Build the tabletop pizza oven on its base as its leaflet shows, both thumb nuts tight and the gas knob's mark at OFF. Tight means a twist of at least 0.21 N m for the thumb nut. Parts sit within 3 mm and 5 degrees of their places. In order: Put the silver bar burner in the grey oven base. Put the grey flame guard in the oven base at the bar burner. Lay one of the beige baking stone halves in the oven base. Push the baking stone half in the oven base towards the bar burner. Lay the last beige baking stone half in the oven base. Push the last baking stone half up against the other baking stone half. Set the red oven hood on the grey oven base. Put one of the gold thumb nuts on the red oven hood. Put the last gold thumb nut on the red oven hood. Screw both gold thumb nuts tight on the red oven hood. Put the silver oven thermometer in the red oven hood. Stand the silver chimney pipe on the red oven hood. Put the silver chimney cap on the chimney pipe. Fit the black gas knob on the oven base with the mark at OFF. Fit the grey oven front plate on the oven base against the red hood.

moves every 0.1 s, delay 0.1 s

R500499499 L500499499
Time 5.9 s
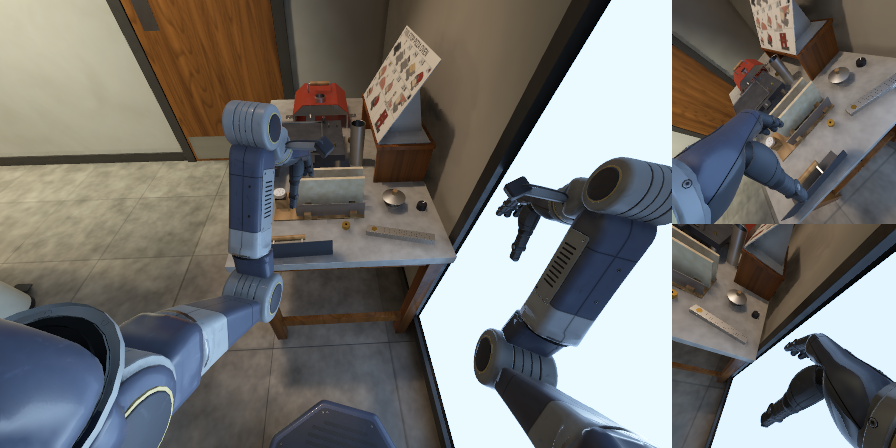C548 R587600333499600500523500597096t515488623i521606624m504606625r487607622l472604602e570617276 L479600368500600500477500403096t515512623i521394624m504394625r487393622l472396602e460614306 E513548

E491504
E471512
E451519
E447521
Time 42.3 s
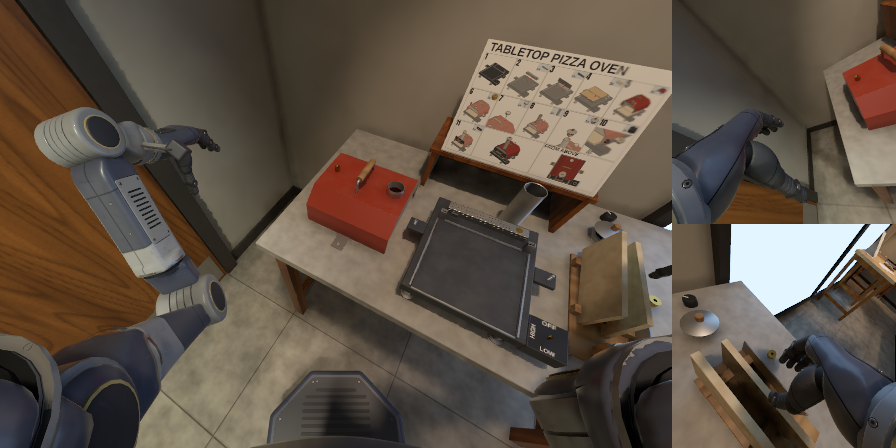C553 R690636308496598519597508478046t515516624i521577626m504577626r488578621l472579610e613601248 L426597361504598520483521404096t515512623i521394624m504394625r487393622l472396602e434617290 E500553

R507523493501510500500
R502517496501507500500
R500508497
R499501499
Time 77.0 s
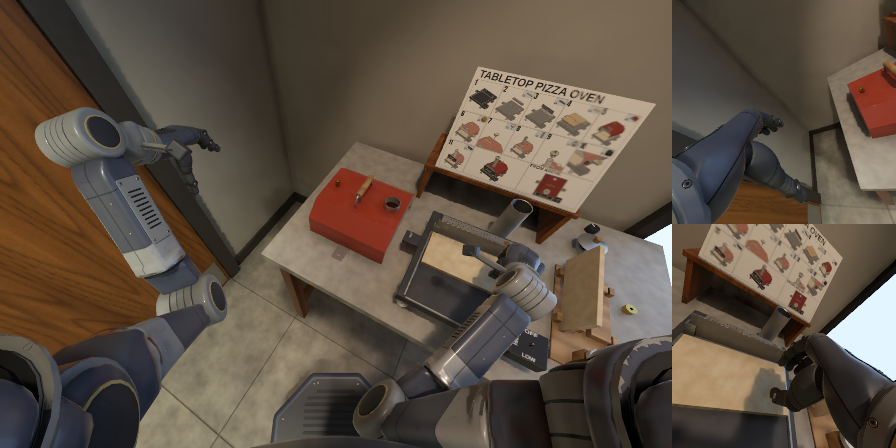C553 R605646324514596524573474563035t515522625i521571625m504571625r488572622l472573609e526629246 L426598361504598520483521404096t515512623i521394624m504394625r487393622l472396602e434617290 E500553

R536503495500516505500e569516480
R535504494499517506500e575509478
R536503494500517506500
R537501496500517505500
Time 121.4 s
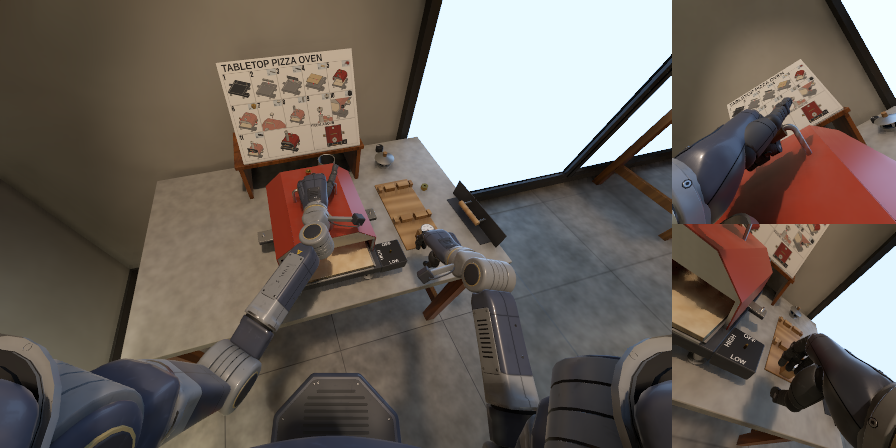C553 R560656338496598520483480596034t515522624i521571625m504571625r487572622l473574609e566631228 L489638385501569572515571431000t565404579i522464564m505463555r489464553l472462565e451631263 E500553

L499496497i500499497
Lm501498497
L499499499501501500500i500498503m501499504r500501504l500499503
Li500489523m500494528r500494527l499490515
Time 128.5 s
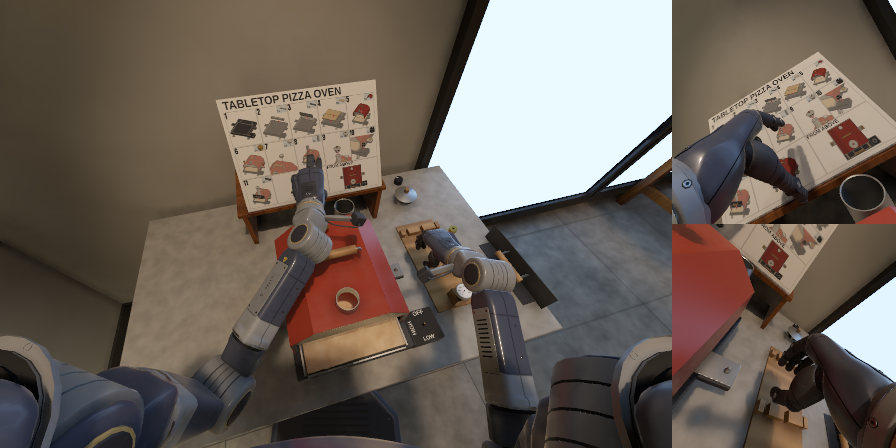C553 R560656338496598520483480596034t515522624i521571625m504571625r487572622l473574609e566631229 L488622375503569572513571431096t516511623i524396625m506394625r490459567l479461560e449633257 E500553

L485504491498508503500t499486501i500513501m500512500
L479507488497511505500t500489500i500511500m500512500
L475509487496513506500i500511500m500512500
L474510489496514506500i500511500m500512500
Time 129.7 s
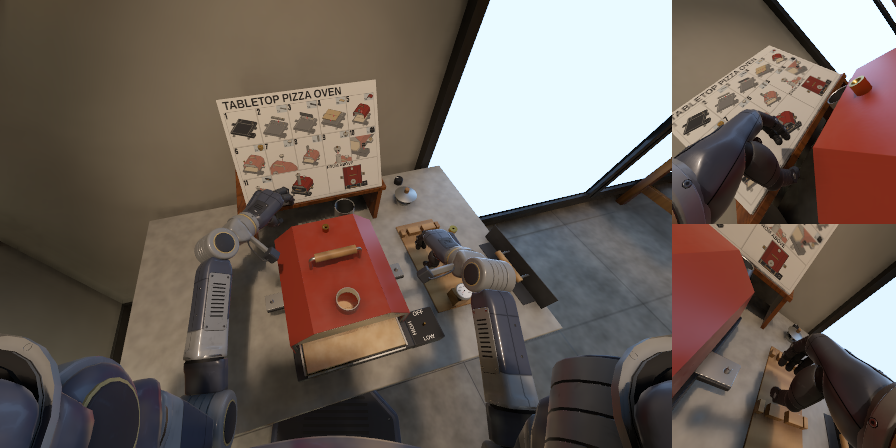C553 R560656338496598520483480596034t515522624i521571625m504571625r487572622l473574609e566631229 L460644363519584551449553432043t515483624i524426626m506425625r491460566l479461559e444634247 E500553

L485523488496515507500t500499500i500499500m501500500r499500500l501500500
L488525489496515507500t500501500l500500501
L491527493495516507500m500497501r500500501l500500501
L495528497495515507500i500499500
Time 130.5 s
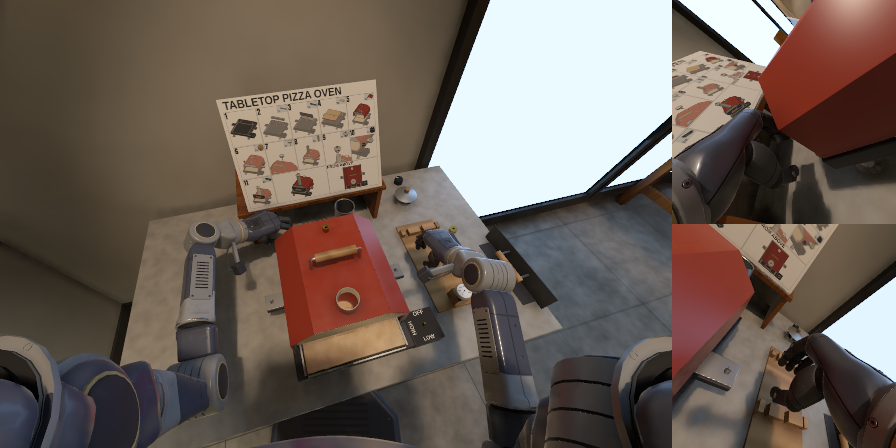C553 R560656338496598520483480596034t515522624i521571625m504571625r487572622l473574609e566631229 L458667361520593531415532457042t515482624i524425625m506424625r490460566l479461560e438631262 E500553

L517520503497513507500
L517516502497511506500
L513513500497509504500
L509509498498507503500
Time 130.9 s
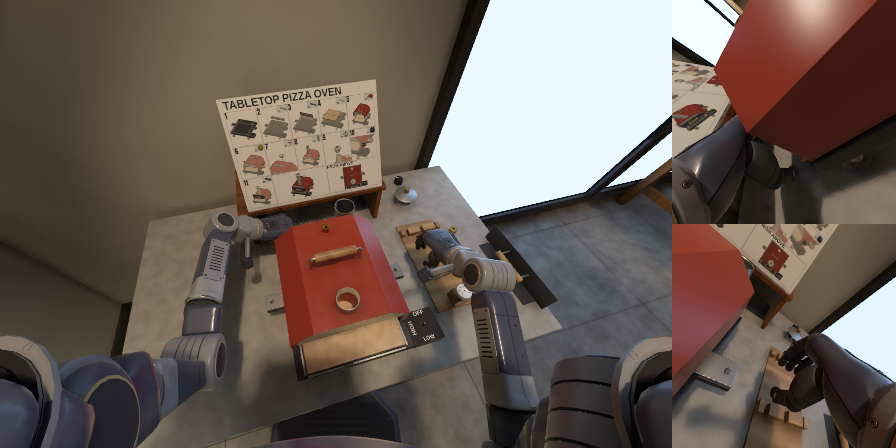C553 R560656338496598520483480596034t515522624i521571625m504571625r487572622l473574609e566631228 L465676361516596522406522473042t515482624i524425625m506424625r490460566l479461560e436628270 E500553

L504504499
hold
L500499499500500500500
hold
L501502499
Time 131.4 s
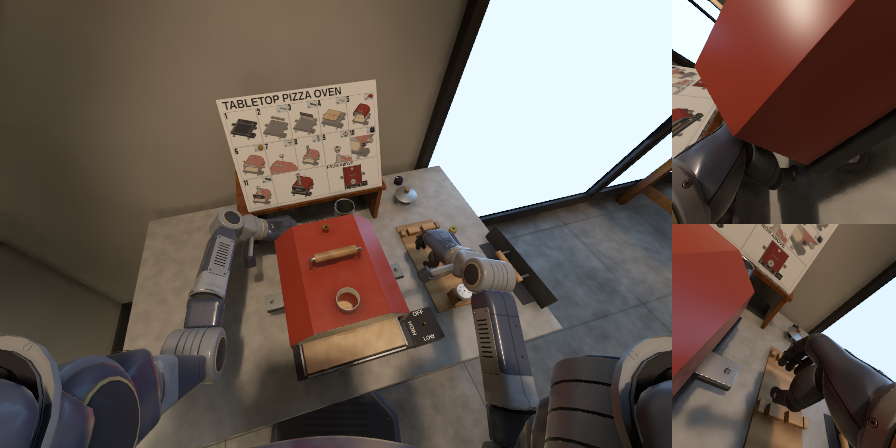C553 R560656338496598520483480596034t515522624i521571625m504571625r487572622l473574609e566631229 L466676361516596521405521475042t515482624i524425625m506424625r490460566l479461560e436628271 E500553

L501511500
L501519501
L502521501
L502517500
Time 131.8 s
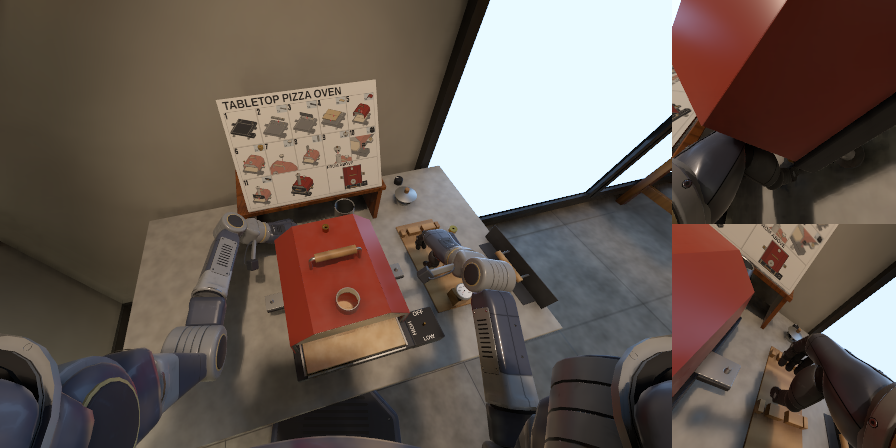C553 R560656338496598520483480596034t515522624i521571625m504571625r487572622l473574609e566631228 L467685362516596521405521475042t515482624i524425625m506424625r490460566l479461560e436627272 E500553

L501509500
hold
L500499499
hold
Lt500495500i500505500m500505500
hold
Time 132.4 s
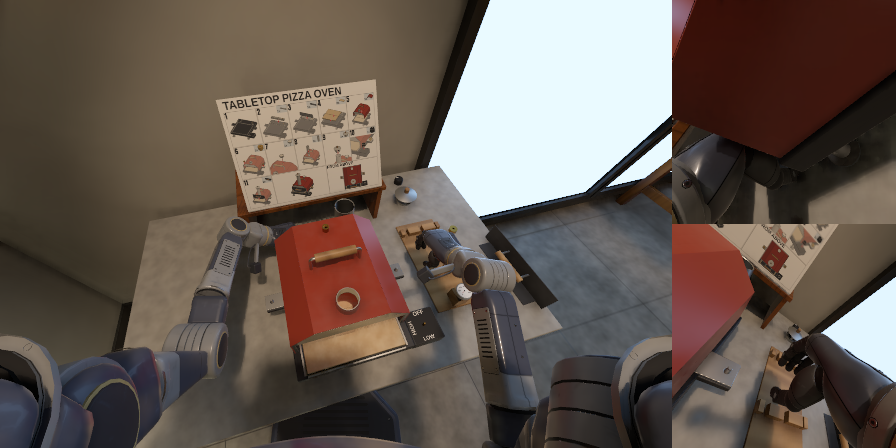C553 R560656338496598520483480596034t515522624i521571625m504571625r487572622l473574609e566631229 L467686362516596521405521475040t515481624i524426625m506425625r490460566l479461560e436627273 E500553

Li500505500m500505500
Lt500496500i500505500m500505500
Li500505500m500505500
Lt500497500i500505500m500505500
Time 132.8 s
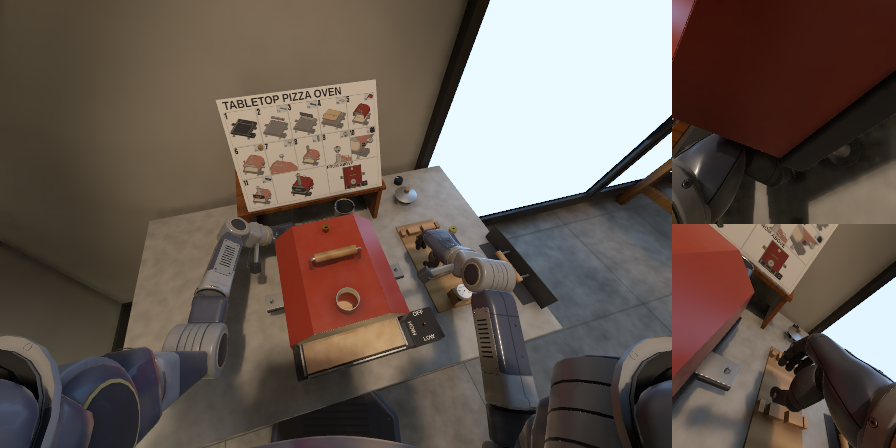C553 R560656338496598520483480596034t515522624i521571625m504571625r487572622l473574609e566631228 L467686362516596521406521475029t515476624i524432625m506432625r490460566l479461560e436627273 E500553

Lt500496500i500505500m500505500
Li500505500m500505500
R499499498 Lt500499500i500502500m500501500
R497496496 Lt501487497i499506498m500506497r500500498l500500499
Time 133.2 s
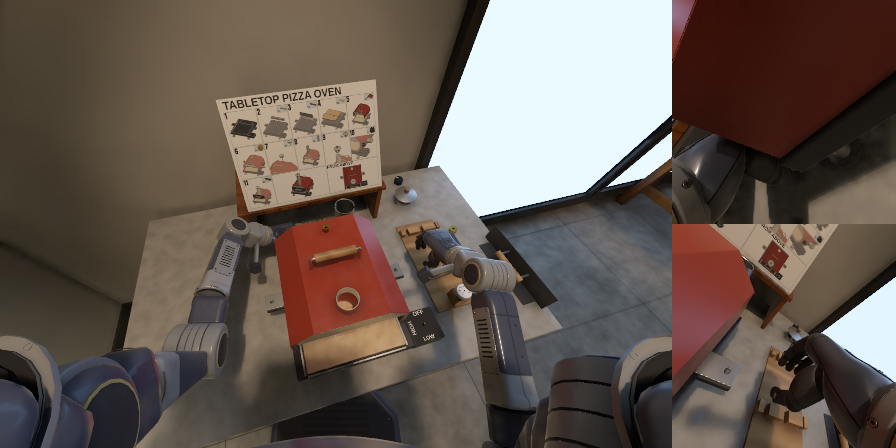C553 R560656338496598520483480596034t515522624i521571625m504571625r487572622l473574609e566631228 L467686362516596521406521475023t515474625i524436626m506436626r490460566l479461560e436627273 E500553

R496495495 Lt502475492i498511496m500511495r500500497l501500497
Lt503469488i498514494m499514493
L499496499r500500497l501499497
R500499499 L498485499t503470489i497516495m499515494r500500497
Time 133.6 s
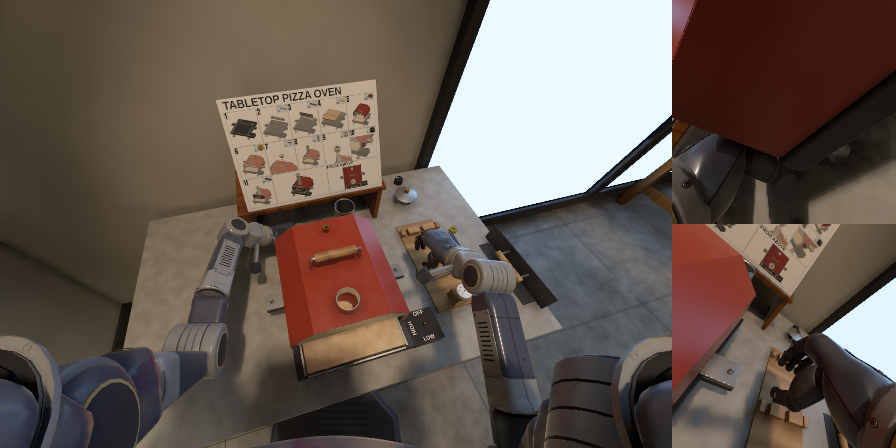C553 R559655337496598520483479596034t515522624i521571625m504571625r487572622l473574609e567630227 L467686362516596521406521475019t516471624i524437625m505437625r490460563l479461557e436627273 E500553

L493473499i497516495l500500498
L482466498r500500497l500500498
R499499499 L476462497
L483456497t502470488r500499497l500499498
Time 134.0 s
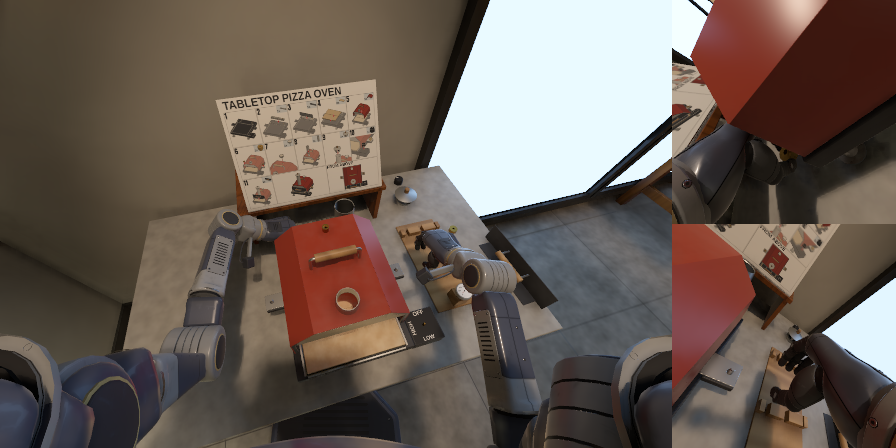C553 R559655337496598520483480596034t515522624i521571625m504571625r487572622l473574609e567631227 L461674362516596522406521475019t516472624i524438625m505438625r490460560l479460554e434628271 E500553

L491451499
L490451500
L484455501m501513494r499499498l500499498
L477464501
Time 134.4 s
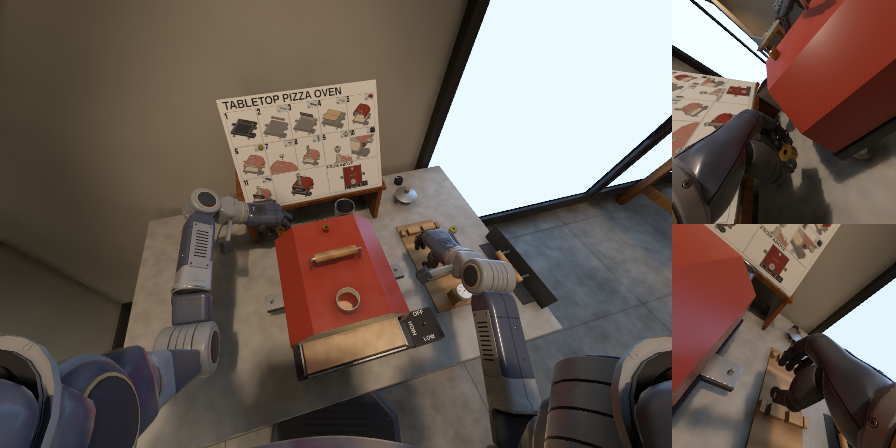C553 R559655337496598520483480596034t515522624i521571625m504571625r487572622l473574609e567631228 L456653362515596522406521475019t516471624i524438625m505438625r490459557l479459552e431626275 E500553

L475472501
L477480500t501470488r500498499
L483486499
L492493499
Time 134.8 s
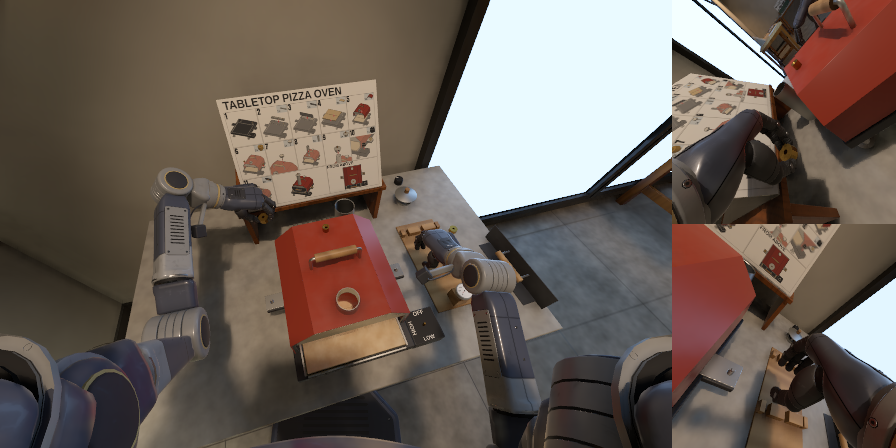C553 R559655337496598520483480596034t515522624i521571625m504571625r487572622l473574609e567631228 L445642362516596522406521475019t515472624i524438625m506438625r490457556l478458551e427623278 E500553

hold
hold
hold
hold
hold
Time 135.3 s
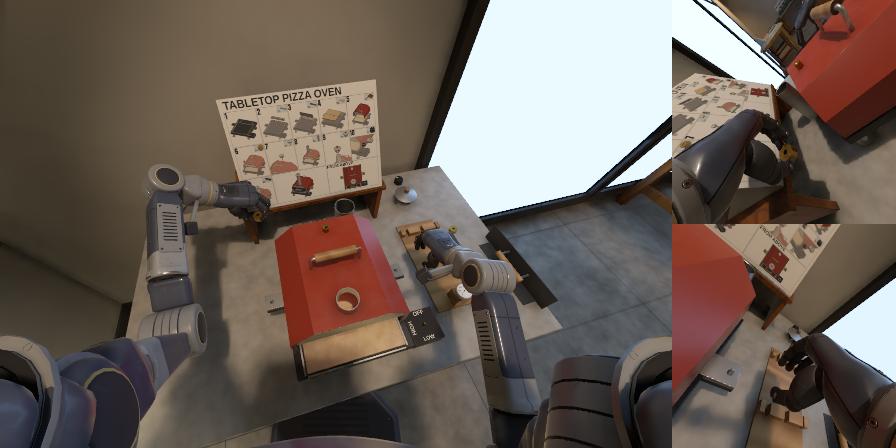C553 R559655337496598520483480596034t515522624i521571625m504571625r487572622l473574609e567631228 L445641362516596521406521475019t515472624i524438625m506437625r490457555l478458551e427622279 E500553

R499500499 L501499499
hold
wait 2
B498497505
Lt503470488 B492489516
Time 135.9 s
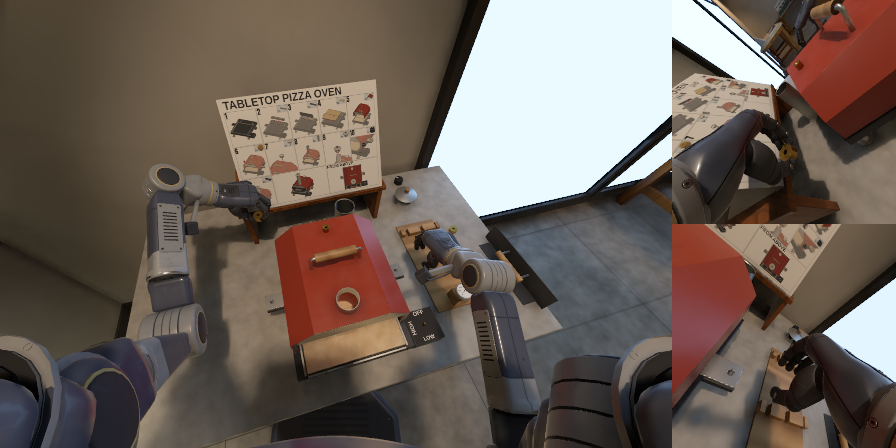C553 R559655337496598520483480596034t515522624i521571625m504571625r487572622l473574609e568631227 L445641362516596521406521475019t515472624i524438625m506437625r490457555l478458551e427622278 E500553

B485478531
B479468544
B475460555
B471454564
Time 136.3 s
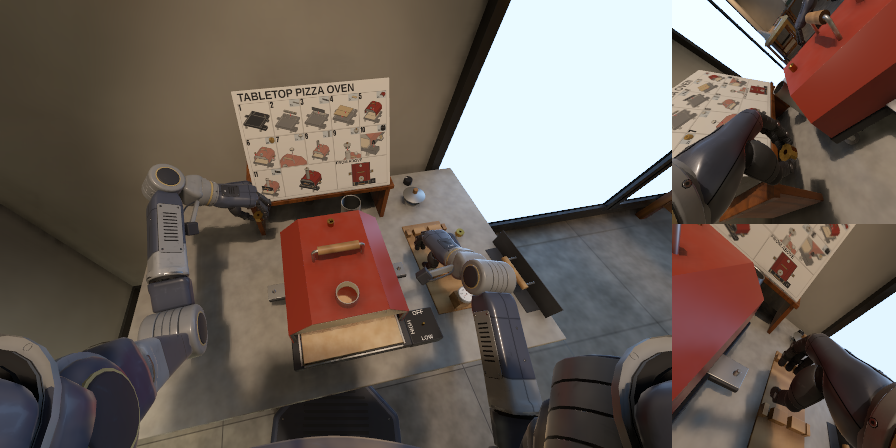C553 R559655336497598520483480596034t515522624i521571625m504571625r487572622l473574609e571630226 L446641362516596521406521475019t515472624i524438625m506437625r490457555l478458551e430623274 E500553

B469450569
B469448571
B470449570
R501500500 B471453566
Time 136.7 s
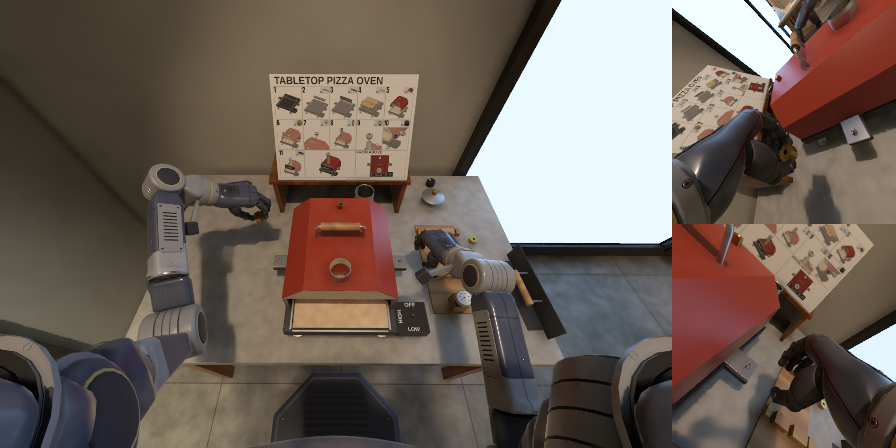C553 R558655337496598520483479596034t515522624i521571625m504571625r487572622l473574609e567631228 L445641362516596522406521475019t515472624i524438625m506437625r490457555l478458551e427622279 E500553

B474458559
B478465549
B483475536
B490485522
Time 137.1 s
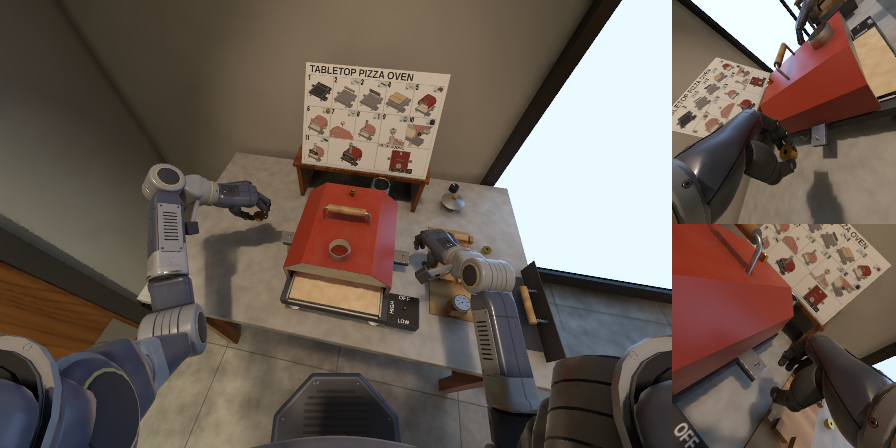C553 R558655338496598520483479596034t515522624i521571625m504571625r487572622l473574609e567631229 L444641363516596522405521475019t515472624i524438625m506437625r490457555l478458551e427622278 E500553

R498499501500500500500 B496494509
hold
R498500500
hold
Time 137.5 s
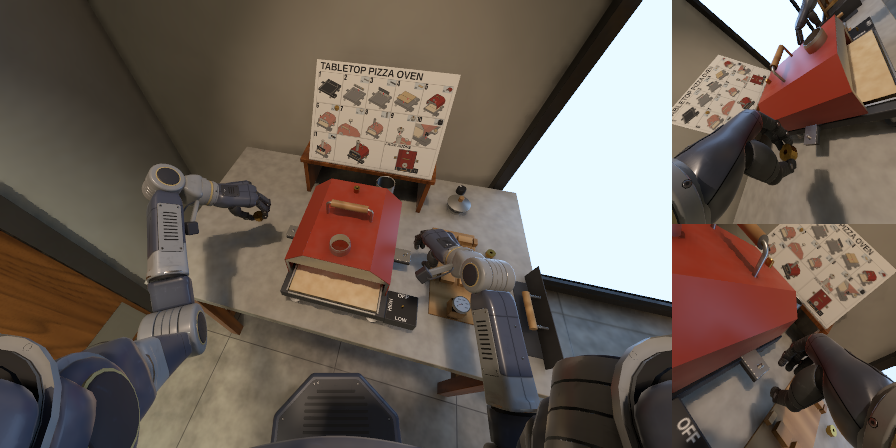C553 R559655337496598520483480596034t515522624i521571625m504571625r487572622l473574609e567631228 L445642362516596521406521475019t515472624i524438625m506437625r490457555l478458551e427622278 E500553

L501498497
Lt504470488
hold
hold
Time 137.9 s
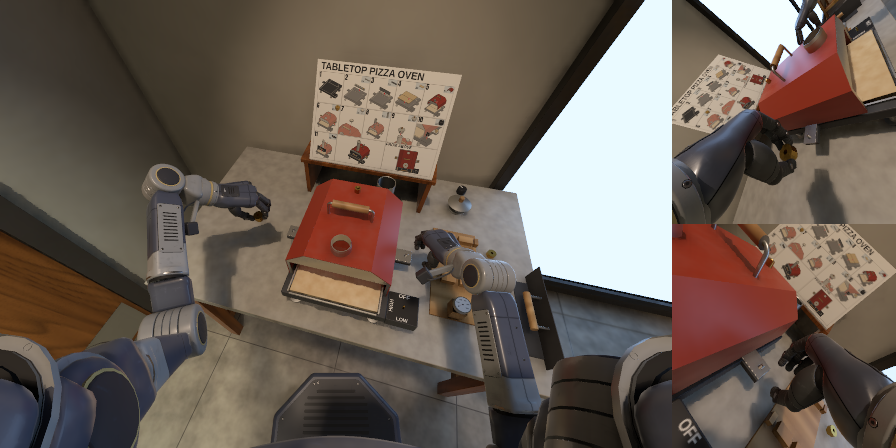C553 R558655337496598520483479596034t515522624i521571625m504571625r487572622l473574609e567631228 L445641362516596521405521475019t516472624i524438625m506438625r490457555l478458551e427623279 E500553

L500500500500499500500
L503502500500495499500
L507504500499491499500
L510506501499487499500
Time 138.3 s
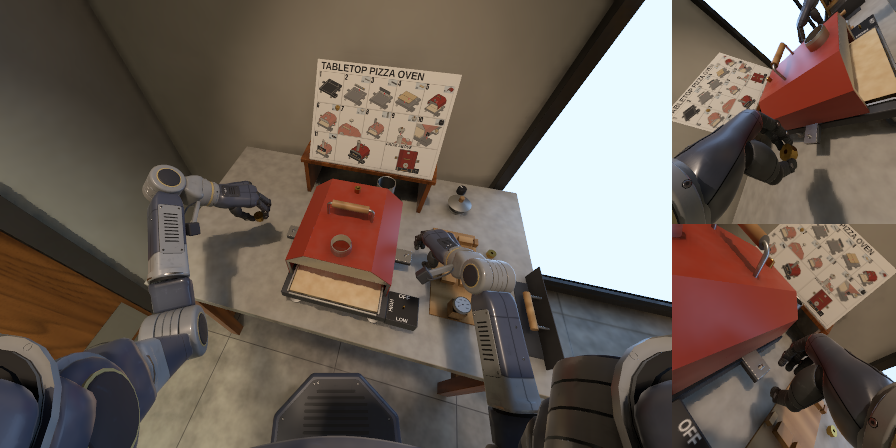C553 R559655337496598520483480596034t515522624i521571625m504571625r487572622l473574609e567631227 L446642362515596522407522470019t516472624i524438625m507438625r490457555l478458551e429624276 E500553

L512508502499484499500
L512508502499483498500
L512508502499483498500
L512509502499483499500
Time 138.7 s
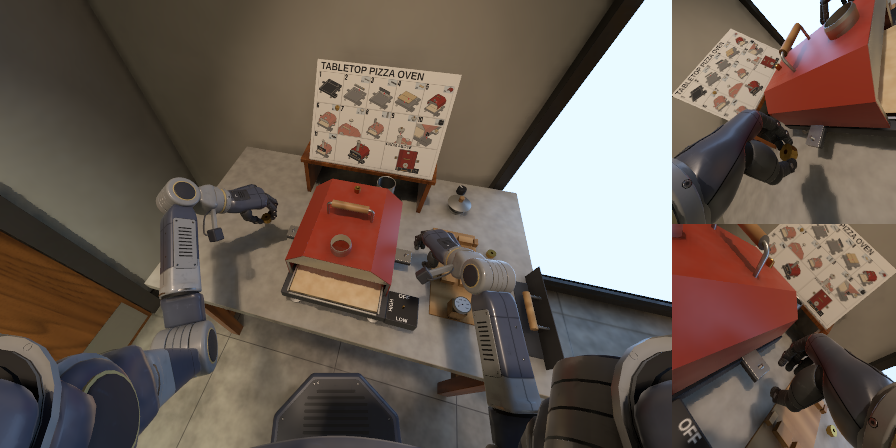C553 R558655337496598520483479596034t515522624i521571625m504571625r487572622l473574609e567631228 L451647364512597523419523445019t517471624i524438625m507438625r490457555l478458551e434628270 E500553

L513509502498484499500
L512508502498484498500
L512508503499483498500
L513508503499483499500
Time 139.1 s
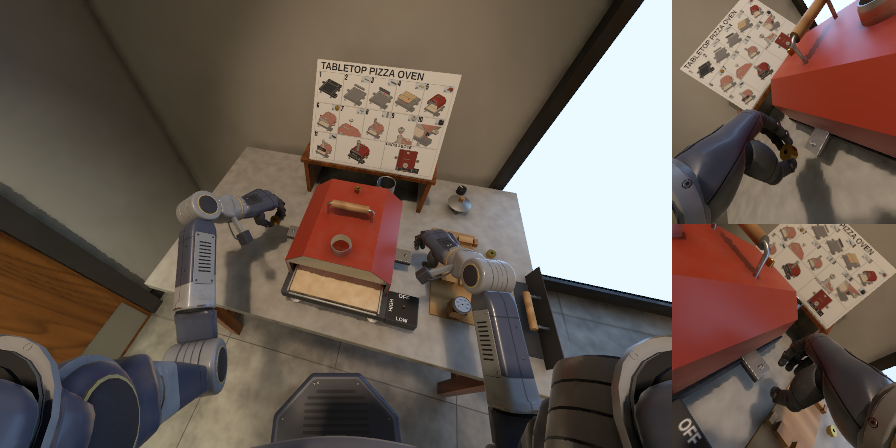C553 R558655337496598520483479596034t515522624i521571625m504571625r487572622l473574609e567631228 L456651365508597523437522426019t517471624i524438625m507438625r490457555l478458551e439631264 E500553

L513507502499483499500
L512507502499483499500
L511507503499484498500
L511506503499485498500
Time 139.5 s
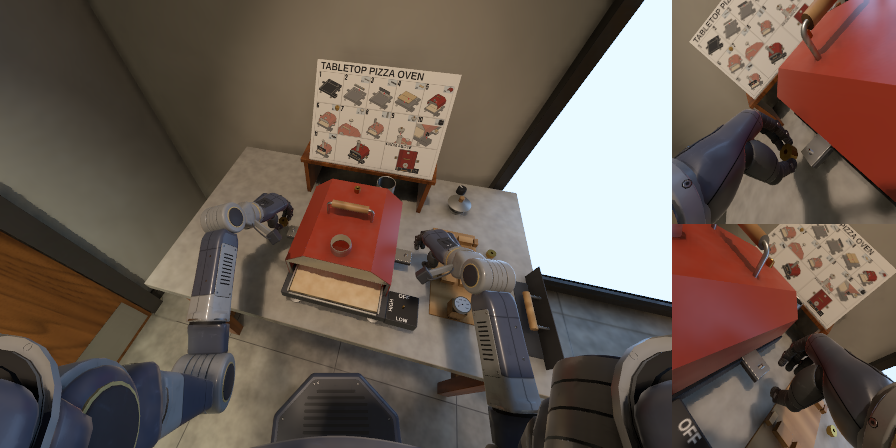C553 R558655337496598520483479596034t515522624i521571625m504571625r487572622l473574609e567631228 L462654367504597522458522412019t517471624i524438625m507438625r490457555l478458551e442632260 E500553

L510507502499487499500
L507506501499489499500
L504505500499492499500
L501502499500496500500
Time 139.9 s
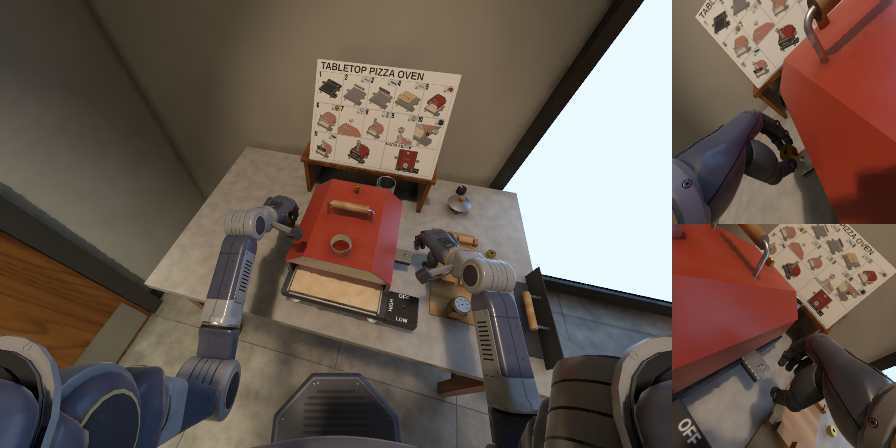C553 R558655337496598520483479596034t515522624i521571625m504571625r487572622l473574609e567631228 L465657368503598521473521406019t517471624i524438625m507438625r490457555l478458551e443632259 E500553

hold
L500499499
hold
L500500499t502470488
L500501499
